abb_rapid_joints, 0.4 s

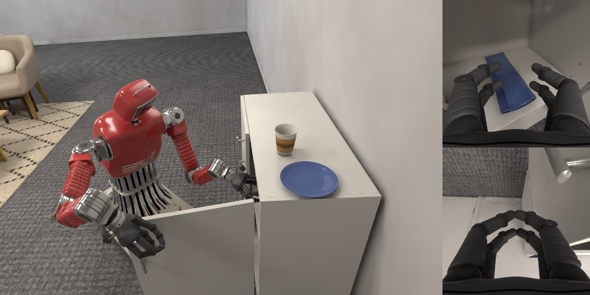R joints 118 36 -40 59 80 -98 -121, 813 -309 768, 37 44 -82, -77 64 0, 0, tips 18 -8 146, 18 5 146, -18 7 146, -18 -6 146. L joints 54 -3 -10 112 -30 -68 112, 781 245 594, 90 32 -30, 33 -94 -2, 51, tips 18 33 147, 18 -33 146, -18 -33 147, -18 34 146. Torso joints 20. Camera 1391 -543 1494, -62 57 -55, 70 71 -6
T_ROB_R: MoveAbsJ [118.2,36.5,-40.4,59.4,79.6,-97.7,-121.0], vmax, fine, tool0;
T_ROB_R: g_MoveTo 0.0;
T_ROB_R: Set_thumb [18.4,-8.4,145.9];
T_ROB_R: Set_index [18.4,4.6,146.2];
T_ROB_R: Set_middle [-18.4,6.6,145.5];
T_ROB_R: Set_ring [-18.4,-6.5,145.9];
T_ROB_L: MoveAbsJ [54.4,-2.5,-10.1,111.8,-30.3,-67.9,112.4], vmax, fine, tool0;
T_ROB_L: g_MoveTo 50.6;
T_ROB_L: Set_thumb [18.3,33.2,146.5];
T_ROB_L: Set_index [18.4,-33.4,146.3];
T_ROB_L: Set_middle [-18.4,-33.1,146.7];
T_ROB_L: Set_ring [-18.4,33.7,146.3];
Set_torso [20.0];

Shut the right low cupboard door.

T_ROB_R: MoveAbsJ [115.5,38.6,-39.2,67.2,80.8,-98.3,-116.1], vmax, fine, tool0;
T_ROB_R: g_MoveTo 0.2;
T_ROB_R: Set_thumb [18.4,-5.6,144.5];
T_ROB_R: Set_index [18.4,1.0,144.6];
T_ROB_R: Set_middle [-18.4,3.3,144.1];
T_ROB_R: Set_ring [-18.4,-3.4,144.0];
T_ROB_L: MoveAbsJ [49.0,-1.7,-10.8,116.4,-30.5,-64.9,112.7], vmax, fine, tool0;
T_ROB_L: g_MoveTo 50.0;
T_ROB_L: Set_thumb [18.3,32.7,146.4];
T_ROB_L: Set_index [18.4,-33.1,146.2];
T_ROB_L: Set_middle [-18.4,-33.0,146.7];
T_ROB_L: Set_ring [-18.4,33.4,146.2];
